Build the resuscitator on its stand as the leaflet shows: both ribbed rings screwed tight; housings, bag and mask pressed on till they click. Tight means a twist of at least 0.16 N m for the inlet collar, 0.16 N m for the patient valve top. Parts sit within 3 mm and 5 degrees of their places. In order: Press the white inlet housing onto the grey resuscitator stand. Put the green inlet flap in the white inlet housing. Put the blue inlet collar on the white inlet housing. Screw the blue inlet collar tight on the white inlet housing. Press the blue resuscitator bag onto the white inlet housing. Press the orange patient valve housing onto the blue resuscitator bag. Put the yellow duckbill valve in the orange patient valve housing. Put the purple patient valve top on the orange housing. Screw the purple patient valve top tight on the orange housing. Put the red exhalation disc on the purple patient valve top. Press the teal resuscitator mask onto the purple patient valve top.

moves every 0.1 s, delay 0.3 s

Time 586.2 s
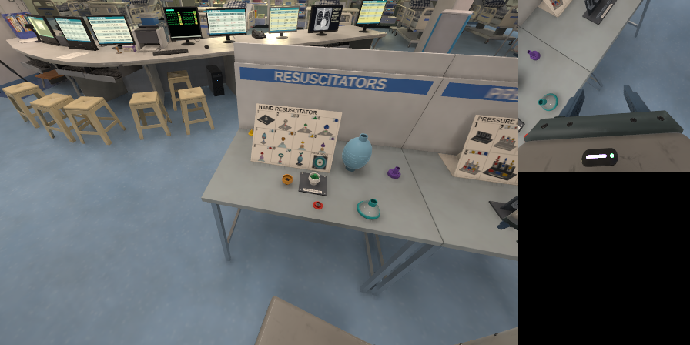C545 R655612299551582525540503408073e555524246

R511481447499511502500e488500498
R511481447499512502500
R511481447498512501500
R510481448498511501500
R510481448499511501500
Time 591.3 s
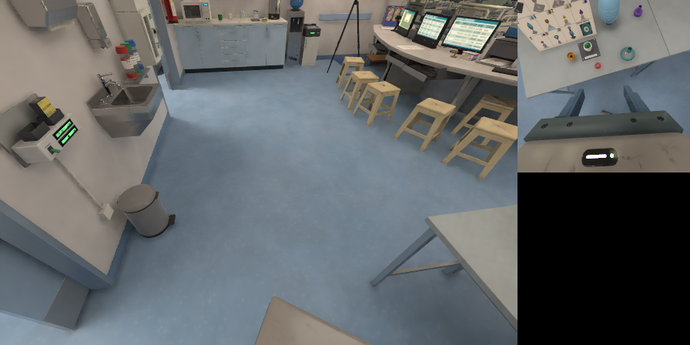C545 R667589235551586497494500400073e550524241

B519501503
R501500503 B528501505
B537501505
B545501506
B553501507
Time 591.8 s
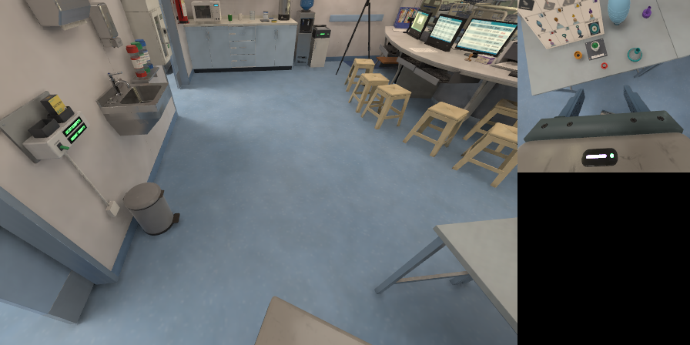C545 R667589235551586497494500400073e550524243

B559501509
B564501510
B568501511
B571501511
B572501512
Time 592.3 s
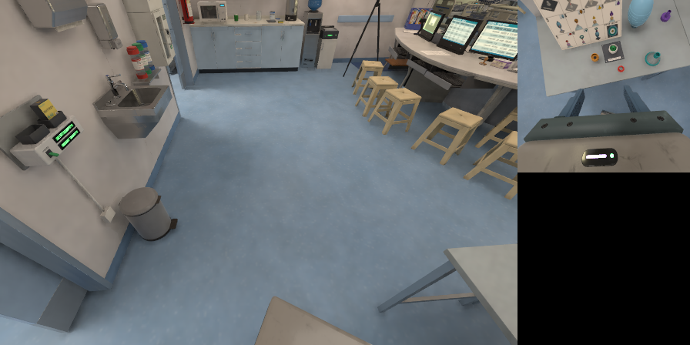C545 R667589235551586497494500400073e551524244

B572501512
B571501512
B570501511
B566501511
B561501510
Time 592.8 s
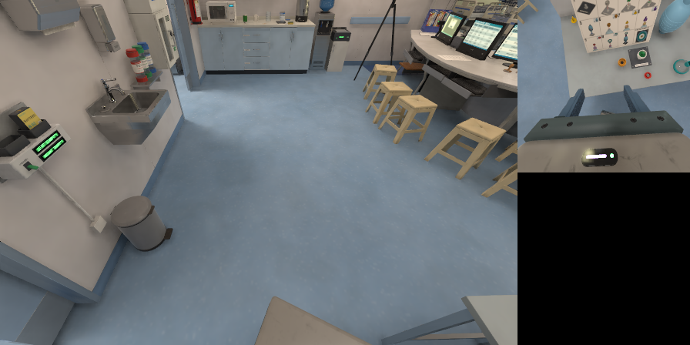C545 R667589235551586497494500400073e551524245

B555500508
B549500507
B541500506
B533500506
B524500503
